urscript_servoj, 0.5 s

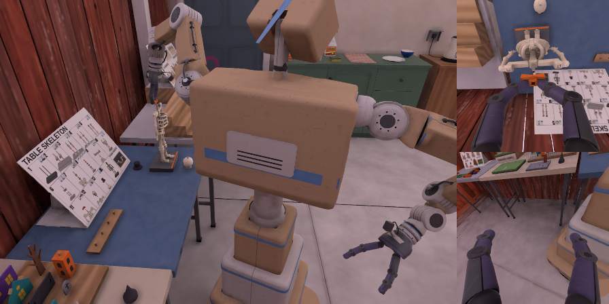R joints -19 83 -51 118 -58 15 72, -113 -324 152, -65 56 -51, 74 62 -26, 126, tips 0 -74 146, 0 74 147. L joints 135 22 120 86 28 42 166, 290 664 353, -7 18 -98, -93 -37 0, 12, tips 0 15 146, 0 -13 146. Torso joints 536. Base. Camera -763 -207 881, 77 36 -53, 42 -91 -1
servoj([-0.3392, 1.4477, -0.8881, 2.0588, -1.0178, 0.2691, 1.2652]) # right
rq_move(0) # right
set_thumb([0.000, -0.074, 0.146]) # right
set_index([0.000, 0.074, 0.147]) # right
servoj([2.3536, 0.3868, 2.0899, 1.4943, 0.4903, 0.7257, 2.8938]) # left
rq_move(231) # left
set_thumb([0.000, 0.015, 0.146]) # left
set_index([0.000, -0.013, 0.146]) # left
set_torso([0.536])
set_base([0.000, 0.000, 0.0000])

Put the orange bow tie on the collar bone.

servoj([2.3463, 0.3487, 2.1016, 1.5275, 0.4757, 0.7204, 2.9185]) # left
rq_move(255) # left
set_thumb([0.000, 0.011, 0.144]) # left
set_index([0.000, -0.007, 0.144]) # left
set_base([0.000, 0.000, -0.0001])
